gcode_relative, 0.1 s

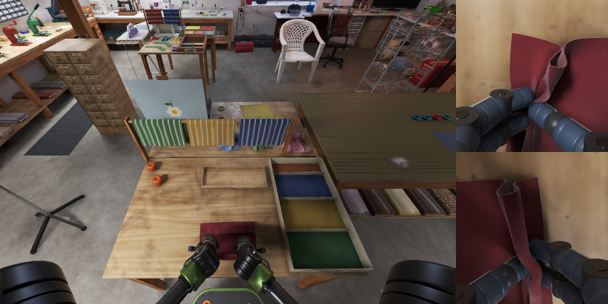R 308 -67 18, 0 0 -100, -100 0 0, 0, tips 0 -8 146, 12 5 147, -12 5 147. L 314 75 18, 0 0 -100, 100 0 0, 0, tips 0 6 147, 12 -7 147, -12 -8 147. Base. Head 0 48. Camera 108 0 941, 67 0 -74, 0 -100 0

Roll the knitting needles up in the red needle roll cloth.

T1 G91 G1 X0.5 Y0.0 Z2.4
T2 G91 G1 X0.6 Y-0.1 Z2.8
T2 M100 (thumb) 0.0 -3.4 -1.5
T2 M100 (index) 0.0 -3.4 -0.1
T2 M100 (middle) 0.0 3.6 -0.7
